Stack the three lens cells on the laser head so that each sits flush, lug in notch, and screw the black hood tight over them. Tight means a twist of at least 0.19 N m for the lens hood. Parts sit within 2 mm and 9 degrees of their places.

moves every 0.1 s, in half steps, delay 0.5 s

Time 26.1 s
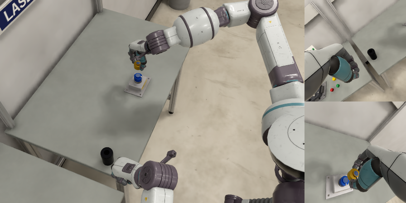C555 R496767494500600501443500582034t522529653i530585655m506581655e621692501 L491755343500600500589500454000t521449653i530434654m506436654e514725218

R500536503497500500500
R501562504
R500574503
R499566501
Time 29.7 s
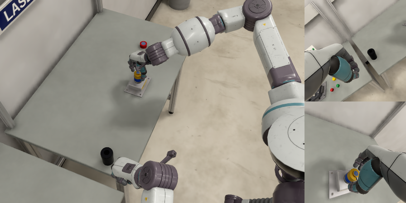C555 R496785494500600499443500582056t521519653i530596655m505596655e618696502 L491755343500600500589500454000t521449653i530434654m506436654e514725218

R505440571500556500500
R507462607501566499500
R512494632503572497500
R513512639501574499500e444508489
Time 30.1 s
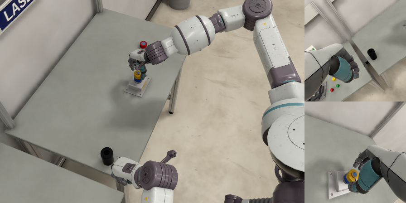C555 R496782494500600500446500584056t522520653i530596655m505596655e618695501 L491755343500600500589500454000t521449653i530434654m506436654e515725218

R512526638501576499500e437518487
R512534635504576499500
R512540632504574499500
R512546627504572499500
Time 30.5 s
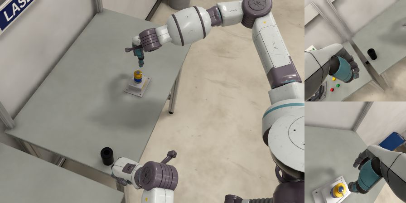C555 R497772510500600499482501598056t521520653i530596655m505596655e614690499 L491755343500600500589500454000t521449653i530434654m506436654e514725218

R510550615504566499500
R508550598504558499500
R506548584504550499500
R505544563504542499500
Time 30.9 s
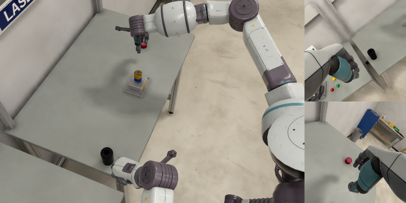C555 R499777537500600499533501594056t522520653i530596655m505596655e602693497 L491755343500600500589500454000t521449653i530434654m506436654e514726218

R505542541504532499500
R503528521503520500500
R502514509
hold
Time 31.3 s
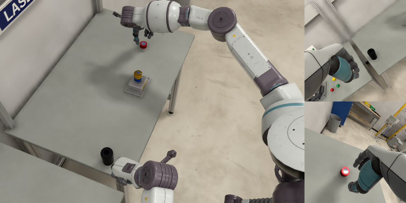C555 R500787561500600499573501569056t522520653i530596655m505596655e579707489 L491755343500600500589500454000t521449653i530434654m506436654e514726218

hold
hold
R499496501501488499500 L500492500
R499488501501472499500 L500486500
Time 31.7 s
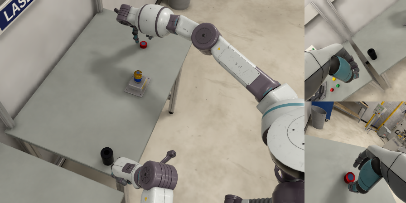C555 R501793566500600499583500556056t522520653i530596655m505596655e569717483 L491756343500600500589500454000t521449653i530434654m506436654e514726218

R501474501500450500500 L500486500
R504466499499434501500
R504460499499422501500
R501460499499414501500 L500498500499500499500
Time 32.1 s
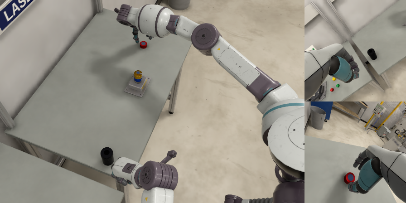C555 R501793566500600500581499558056t522520653i530596655m505596655e570717484 L491755343500600500589500454000t521449653i530434654m506436654e514725218

R500460500499412501500 L500500500
R500460500499412501500e617486540
R500460500497412500500
R503460500499412501500
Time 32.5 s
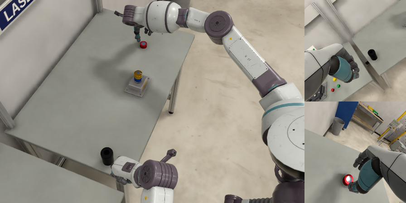C555 R501788566501600501556499583056t522520653i530596655m505596655e581707490 L491753343500600500589500454000t521449653i530434654m506436654e514725218

R503472500497414503500
R506490500497416503500
R504512502497420503500
R503526503497424503500
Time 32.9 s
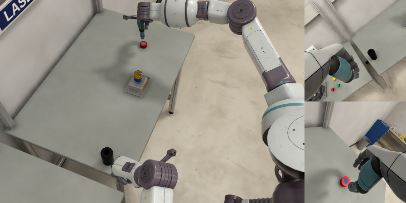C555 R501780566501600501499499600056t522520653i530596655m505596655e604699499 L491753343501600500589499454000t521449653i530434654m506436654e514725218

R501532504499428501500
R501532504499434501500
R500530503499436501500
R501530501497438503500
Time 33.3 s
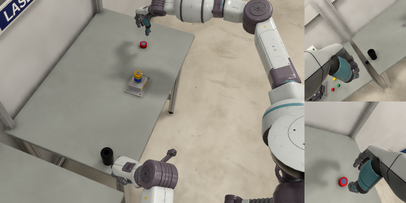C555 R501776566502600501444500583056t522520653i530596655m505596655e621702503 L491753343501600500589499454000t521449653i530434654m506436654e514725218

R501532501497438503500
R500532503497436500500
R500534503497432500500
R499534501497430500500
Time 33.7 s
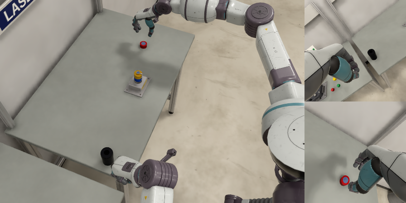C555 R502782566502600501409501542056t522520653i530596655m505596655e625710505 L491753343500600500589499454000t521449653i530434654m506436654e514725218

R500530500497442500500
R497522500497458500500
R500512500499478499500
hold
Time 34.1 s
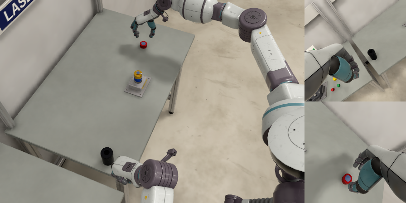C555 R502787566501600501400501504056t522520653i530596655m505596655e620715505 L491753343500600500589500454000t521449653i530434654m506436654e514725218

hold
hold
R500502500500500500500
hold
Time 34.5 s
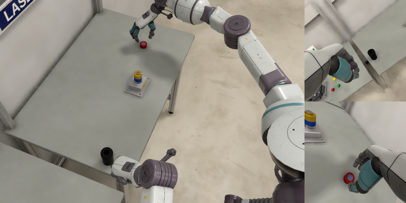C555 R502793566500600500405500468056t521520653i530596655m505596655e605723502 L491753343500600500589499454000t521449653i530434654m506436654e514725218

hold
R497498500
R496498501
R496498501499500501500
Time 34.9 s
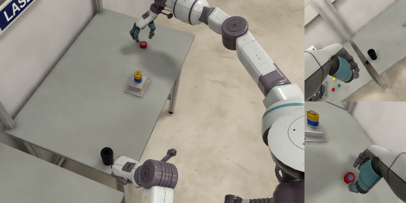C555 R502793566500600500406501467056t522520653i530596655m505596655e603724501 L491753343500600500589499454000t521449653i530434654m506436654e514725218

hold
hold
hold
R500514500t500502500i499498500m500498500
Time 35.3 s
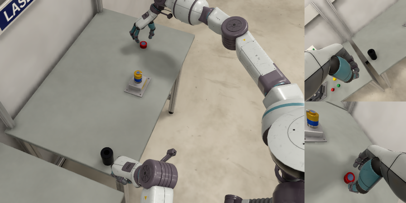C555 R501793566500600500406500467056t522520653i530596655m505596655e603724501 L491753343501600500589499454000t521449653i530434654m506436654e514725218

R501530501t500503500m500499500
R501542501501500499500t500501500i500499500m500499500
R501542501m500499500 L499500501
R501538499
R501530499
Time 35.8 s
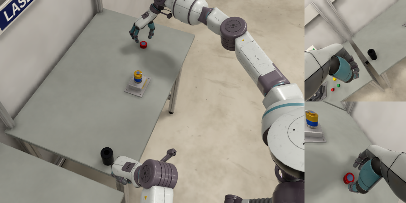C555 R501793566500600500406500467056t522520653i530596655m505596655e602724501 L491753343501600500589499454000t521449653i530434654m506436654e514725218

R500516500
hold
R500500500
hold
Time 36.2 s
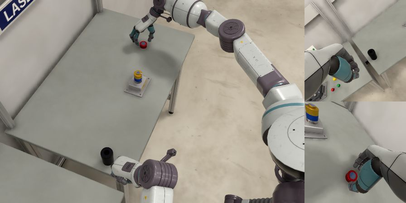C555 R501800567500600500406500467053t522521653i530594655m505595655e600728500 L491753343501600500589499454000t521449653i530434654m506436654e514725218

hold
Rt500503500i500496500m500496500
Rt500505500i500495500m500495500
Ri500495500m500495500
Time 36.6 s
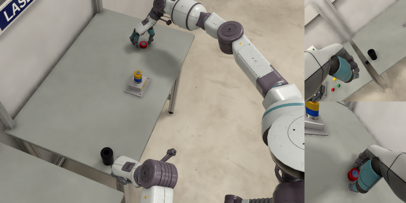C555 R501803566500600500406500467053t522521653i530594655m505594655e600729500 L491753343501600500589499454000t521449653i530434654m506436654e514725218

Rt500504500i500495500m500495500
Rt500504500i500495500m500495500
Rt500504500i500494500m500495500
Rt499500500i500499500m500495500
Rm500495500
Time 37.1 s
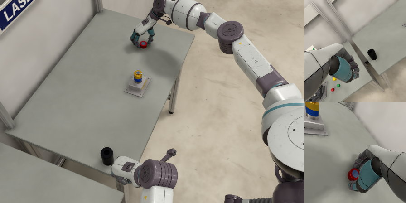C555 R501803566500600501406500467045t522525653i530590655m506590654e600729500 L491753343501600500589499454000t521449653i530434654m506436654e514725218

Rt500499500m500495500
Rt500503500i500497500m500500499
Rt501508499i500495499m500500499
Rt501512498i500493498m500499499
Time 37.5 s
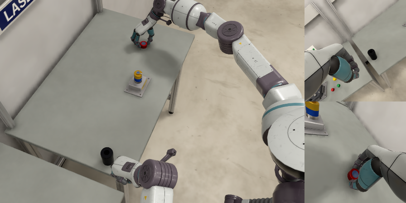C555 R501803566500600500406500467037t522527653i530586655m506583655e600729500 L491753343501600500589499454000t521449653i530434654m506436654e514725218

R500490500500504500500t501509499i500495499
R500472497499510501500
R501452489499520501500i499494499
R497442470500532500500t500508498
R495438456500540500500
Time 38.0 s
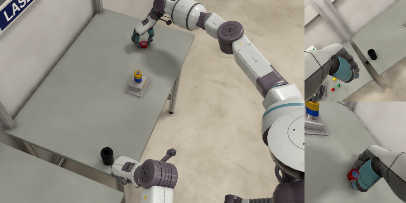C555 R501803567500600501406500467035t521528653i530585655m505582654e600729500 L491753343501600500589499454000t521449653i530434654m506436654e514725218

R496440445500542500500t500509498i500492498m501497499
R495444437501544501500t501510498e589462511
R492448429500548503500
R492448426500548503500
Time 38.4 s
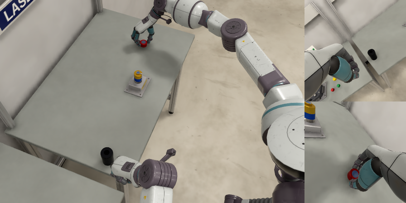C555 R501798565500600500403500476035t522529654i530585655m505582654e610722503 L491753343501600500589499454000t521449653i530434654m506436654e514725218

R492450423499548501500
R491454422500548500500
R491456419499550499500
R491456416499552499500e503480497
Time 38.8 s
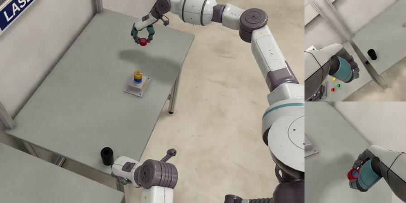C555 R501787556501600500400501502034t521529653i530585655m506582654e624715506 L491753343501600500589499454000t521449653i530434654m506436654e514725218

R490454412500556500500
R489452399500562500500
R487448385500568500500
R486452378500570497500
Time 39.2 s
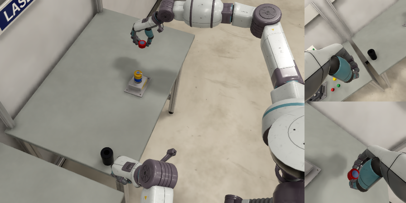C555 R499778540500600500406500535034t521529653i530585655m506582654e634709506 L491753343501600500589499454000t521449653i530434654m506436654e514724218

R485458379502570496500e405432473
R488476400500560494500e408448473
R491494427499544496500
R498508462499524496500
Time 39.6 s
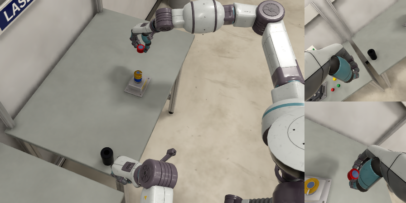C555 R498769522499600499426500568034t521529653i530585655m506582654e634704505 L491753343501600500589499454000t521449653i530434654m506436654e514725218

R499504484500510497500
hold
hold
R499500499499500499500
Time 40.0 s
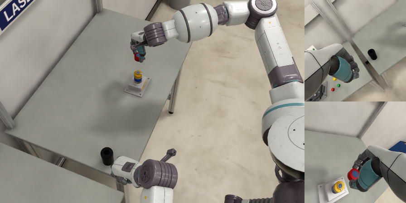C555 R496760498499600500468499595034t521529653i530585655m506582654e616691500 L491753343501600500589499454000t521449653i530434654m506436654e514724218

hold
R500502500499498499500
R500506500499488499500
R500512500499474499500
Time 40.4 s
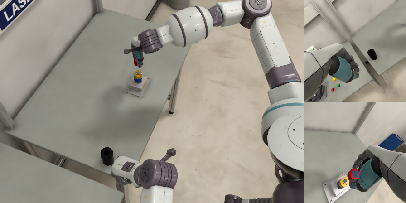C555 R496761494499600500475499597034t521529653i530585655m506582654e613690499 L491753343501600500589499454000t521449653i530434654m506436654e514724218

R500524500500456500500
R503538500499442501500
R504558499499444501500
R503570500499456501500
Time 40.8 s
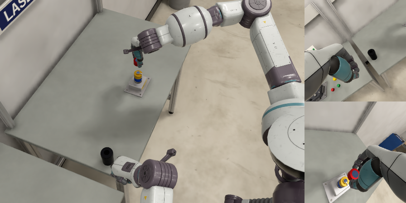C555 R496761494500600500475500597034t521529653i530585655m506582654e613690499 L491753343501600500589499454000t521449653i530434654m506436654e514724218

R501564499499476501500
R499546499
R501528499
R501520499
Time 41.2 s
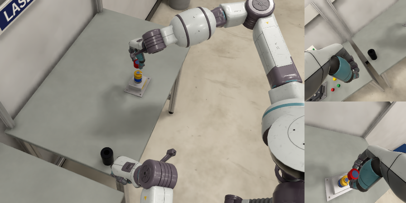C555 R496767494501600500445501584034t521529653i530585655m506582654e621696502 L491753343501600500589499454000t521449653i530434654m506436654e514724218

hold
R500504500
hold
hold
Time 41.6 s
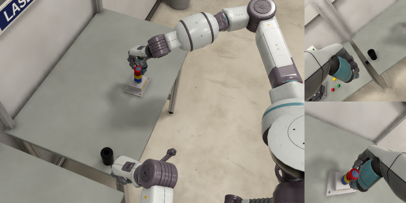C555 R496777494501600500433501574034t521529653i530585655m506582654e623699503 L491753343501600500589499454000t521449653i530434654m506436654e514724218

R500500500
hold
hold
hold
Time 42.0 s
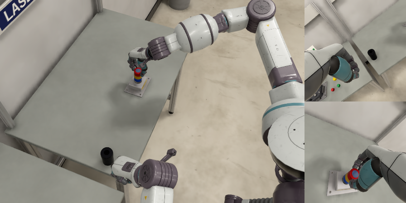C555 R496780494501600499433501575034t521529653i530585655m506581654e623700503 L491753343501600500589499454000t521449653i530434654m506436654e514724218

R500500500
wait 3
Rt502509498
Rt501504499i500497499m500499500
Rt499500500i500501500m500501500
Rt499500500
Rt500499500i500501500m500501500
Ri500501500m500501500
Rt500498500i500502500m500502500
Rt500495500i500505500m500507500
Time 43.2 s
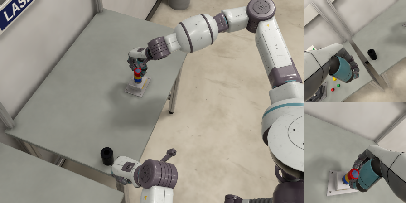C555 R496780494501600499433501575035t522528653i530585655m506582654e623700503 L491753343501600500589499454000t521449653i530434654m506436654e514724218

Rt500492500i500508500m500512500
Rt500494500
Rt500497500i499504500m500506500
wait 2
R500488500501498501500
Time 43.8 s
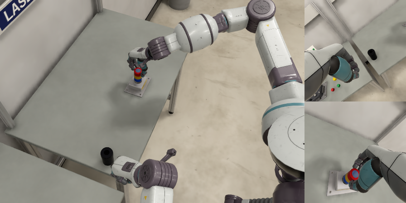C555 R496780494501600499433501575048t521522653i531592655m506590654e623700503 L491753343501600500589499454000t521449653i530434654m506436654e514724218

R501472499501496501500 L500500500501500501500
R497458484501488501500
R491452463500478500500
R479456430500466500500
R471468399500456500500
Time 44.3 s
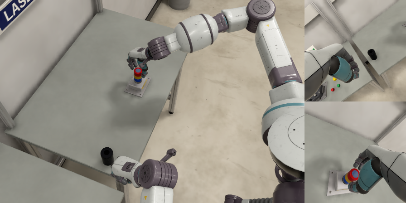C555 R496780494501600499433501575056t521519653i530596655m506596654e623700503 L491753343501600500589499454000t521449653i530434654m506436654e514724218

R466482379500450500500e471482491
R465488372500450500500e461484490
R465494369497450500500e453482486
R465500369497450500500e444482483
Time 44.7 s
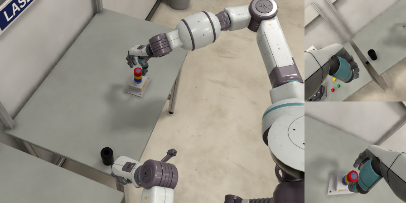C555 R495773491500600500428500569056t521519653i530596655m506596654e624698503 L491753343500600500589500454000t521449653i530434654m506436654e514725218

R464504371497448500500
R464506371497448500500
R464508371497450500500
R464512371497450500500e425490471
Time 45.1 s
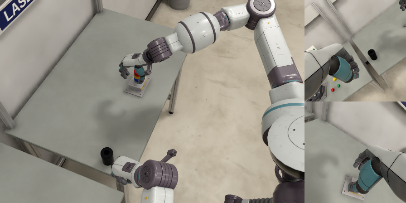C555 R489768469500600501410499543056t521519653i530596655m506596654e619694501 L491753343500600500589500454000t521449653i530434654m506436654e514725218

R464514371497450500500e419498468
R464518371497450500500e417504465
R464518371497448503500
R464522374497448503500
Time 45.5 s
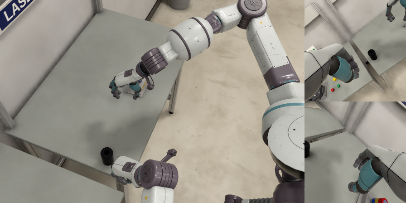C555 R482768439500600501400500504056t521519653i530596655m506596654e603688495 L491753343500600500589500454000t521449653i530434654m506436654e514725218

R466528379497452500500
R469532385497454500500e414534456
R475534410497462500500
R483534443497474500500
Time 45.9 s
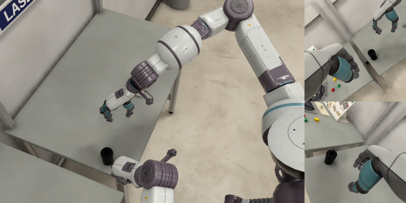C555 R475771414501600501405501470056t521519653i530596655m506596654e586688487 L491753343500600500589500454000t521449653i530434654m506436654e514725218

R491524475499486501500
R498512491
hold
hold
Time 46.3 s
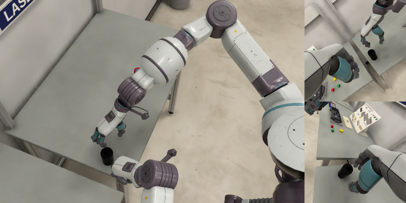C555 R470775392500600501418501443056t521519653i530596655m506596654e573690480 L491753343500600500589500454000t521449653i530434654m506436654e514725218

hold
R500500500t500499500i500502500m500502500
Rt500498500i500503500
Rm500502500
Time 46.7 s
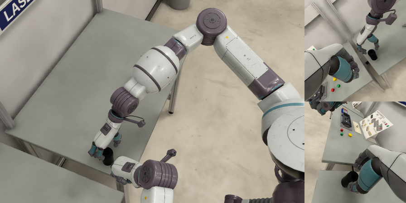C555 R467780385500600501425500433056t521519653i530596655m506596654e566695477 L491753343500600500589500454000t521449653i530434654m506436654e514725218

hold
R496504501
R488514505499500499500
R482528510
R487540509
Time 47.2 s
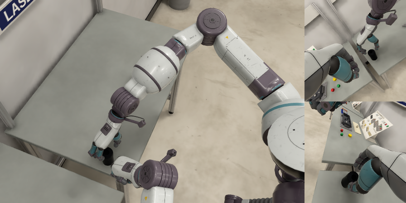C555 R467780385500600500425500433059t521518653i530598655m506598654e566695477 L491753343500600500589500454000t521449653i530434654m506436654e514725218

R491544505
R499538501
R500528500
R501516499
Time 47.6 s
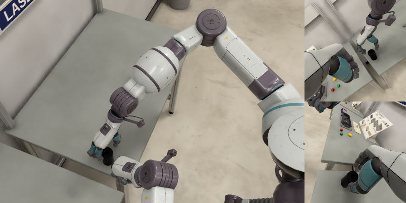C555 R466781385500600500425500433061t521518653i530599655m506598654e566696477 L491753343500600500589500454000t521449653i530434654m506436654e514725218

hold
R500500500
hold
Rt500501500i500499500m500499500
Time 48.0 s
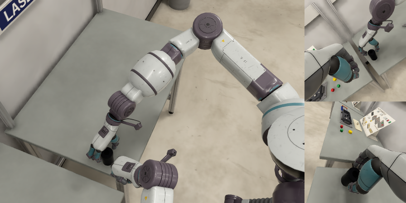C555 R465789386501600500425500433061t521518653i530599655m506598654e564700476 L491753343500600500589500454000t521449653i530434654m506436654e514725218

Rt500505500i500496500m500496500
Ri500495500m500495500
Rt500505500i500495500m500495500
Rt500504500i500495500m500495500
Rt500499500i500494500m500495500
Ri500499500m500495500
Rm500495500
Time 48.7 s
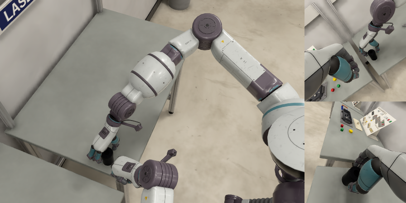C555 R465791386500600500425500433056t521520653i530596655m506596654e563700476 L491753343500600500589500454000t521449653i530434654m506436654e514725218

Rm500495500
Rt500505500i500496500m500500499
Rt501509499i500493499m500500499
Rt501513498i500492498m500499499
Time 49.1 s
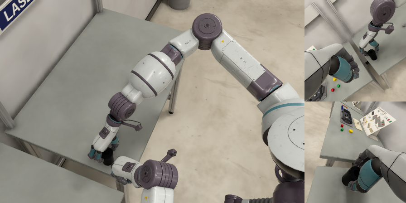C555 R465791386500600500425500433048t521522653i530592655m506590654e564700476 L491753343500600500589500454000t521449653i530434654m506436654e514725218

Rt501511498m500497499
R500488500t500511499i500492499m500496500
R500470503m500496499
R506446524501496501500
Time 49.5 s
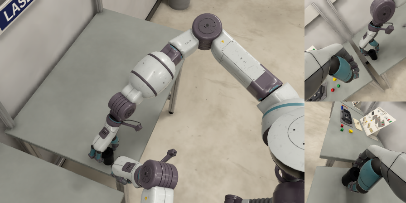C555 R465790386500600500425500433048t521521653i530591655m506587655e563700476 L491753343500600500589500454000t521449653i530434654m506436654e514725218

R517432555501494501500
R527428586499494501500e568504552
R532432604497494500500e579512558
R534440615499492499500e584516557
